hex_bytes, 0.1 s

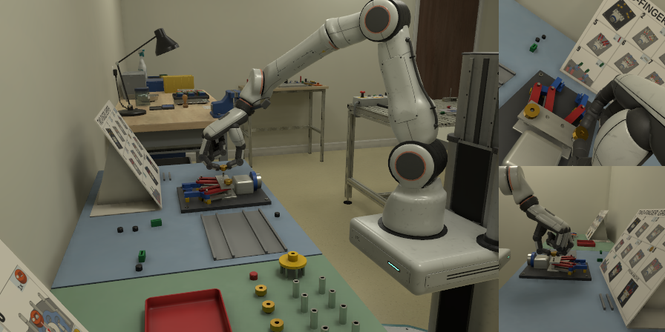R -89 375 1266, 2 100 -7, -98 0 -22, 7, tips 24 46 154, 25 85 156, 9 64 89, -14 61 79, -31 60 72. Base. Camera 1264, -1 28 96, 100 2 0

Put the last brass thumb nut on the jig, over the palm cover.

800800800800800800FFF800800800800800800800800800800800800800800800800800800
